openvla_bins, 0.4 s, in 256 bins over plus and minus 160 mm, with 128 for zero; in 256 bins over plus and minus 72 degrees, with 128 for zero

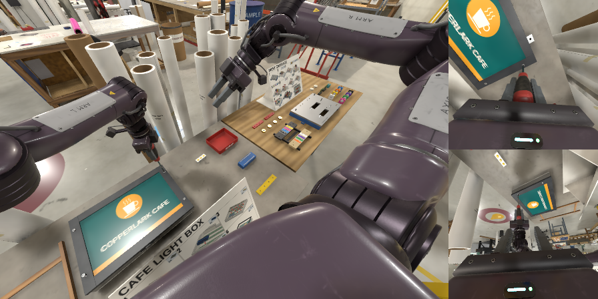R -32 -166 489, -67 62 40, 32 73 -60, 47. L -296 18 626, 0 64 77, -18 -76 63, 29. Base. Head -32 50. Camera 1583, 0 -63 -77

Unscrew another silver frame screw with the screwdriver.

128 128 128 128 128 128 108 128 129 127 128 78 66 1 128 128 128 128 128
